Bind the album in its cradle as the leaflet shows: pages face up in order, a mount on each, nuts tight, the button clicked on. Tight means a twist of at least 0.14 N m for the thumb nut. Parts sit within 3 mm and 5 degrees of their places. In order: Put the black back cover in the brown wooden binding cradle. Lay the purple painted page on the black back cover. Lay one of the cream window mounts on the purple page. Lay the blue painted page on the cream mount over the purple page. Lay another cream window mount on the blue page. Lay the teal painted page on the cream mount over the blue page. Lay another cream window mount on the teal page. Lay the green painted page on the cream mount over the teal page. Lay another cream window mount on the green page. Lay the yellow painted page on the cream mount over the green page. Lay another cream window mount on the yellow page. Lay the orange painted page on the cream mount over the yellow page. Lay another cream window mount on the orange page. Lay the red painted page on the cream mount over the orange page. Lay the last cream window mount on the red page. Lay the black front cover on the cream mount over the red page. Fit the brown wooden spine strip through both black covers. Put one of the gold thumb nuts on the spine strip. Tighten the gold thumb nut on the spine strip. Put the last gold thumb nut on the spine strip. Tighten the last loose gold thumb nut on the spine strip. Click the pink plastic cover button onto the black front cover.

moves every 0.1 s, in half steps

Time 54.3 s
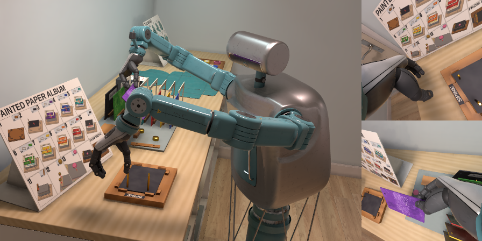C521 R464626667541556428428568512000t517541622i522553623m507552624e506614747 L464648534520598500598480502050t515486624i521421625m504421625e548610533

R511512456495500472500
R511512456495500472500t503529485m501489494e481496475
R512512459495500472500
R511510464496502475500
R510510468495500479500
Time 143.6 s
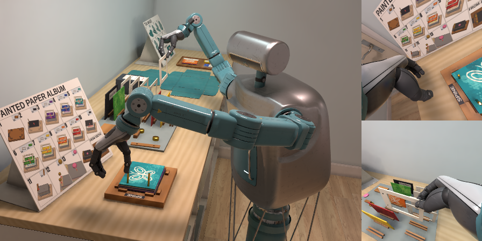C521 R491614761495576436402508517000t515542624i520553625m505553625e560633774 L464648534520598500598480502050t515486624i521421625m504421625e548609533

R487496415498500486500i499477488m500484491
R488500410498500486500
R486502409497502483500
R484502408497502483500
R483502407497500483500
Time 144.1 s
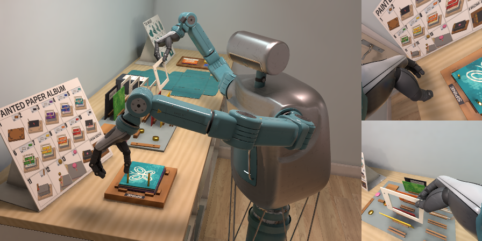C521 R487614737505576435404523518000t515542624i521554625m503552625e554629774 L464648534520598500598480502050t515486624i521421625m504421625e548609533

R484502408497500483500
R484506408498502482500
R484510408497502480500
R483512410497502480500
R485512411498502479500
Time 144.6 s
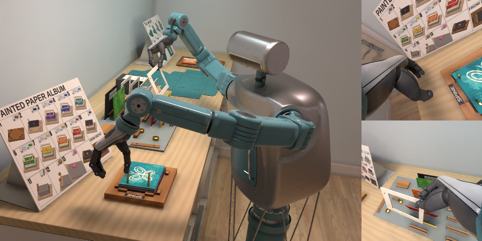C521 R484616714516573433409538519000t516542624i521554625m503552625e539623770 L464648534520598500598480502050t515486624i521421625m504421625e548609533

R485514411497502476500
R483516410496502475500
R483520410496502475500t504535480e437484465 Le500498500
R485522411496502475500
R485520411497502476500
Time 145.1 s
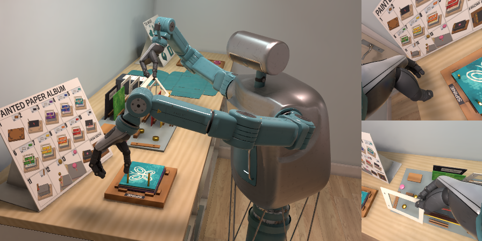C521 R480620688532565431422559519000t515542624i521554625m503552625e520619761 L464648534520598500598480502050t515486624i521421625m504421625e548609533

R485520411497502473500
R486520409497504473500
R485522411496504475500
R486522412497502476500e450492443
R486522412497502476500
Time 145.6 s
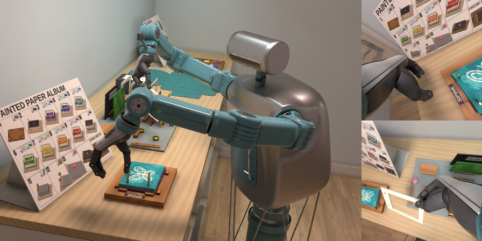C521 R477626663545554429439577519000t515542624i521554625m503552625e504617745 L464648534520598500598480502050t515486624i521421625m504421625e548609533

R488520410497502476500
R490524410497502476500
R493524409496504478500t503535480m502484490
R495524411496504478500
R496524412498502479500
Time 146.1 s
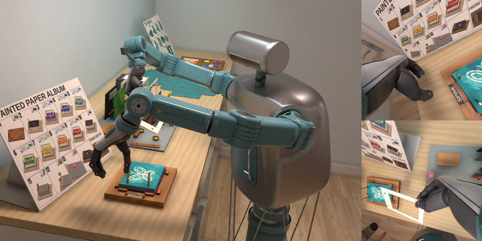C521 R475631639554541427458589518000t515542624i521553625m504552625e493618726 L464648534520598500598480502050t515486624i521421625m504421625e548609533

R499524411497502480500
R500524410497502480500e479506429
R500524410497502480500
R499524411497504480500
R499526411497504480500
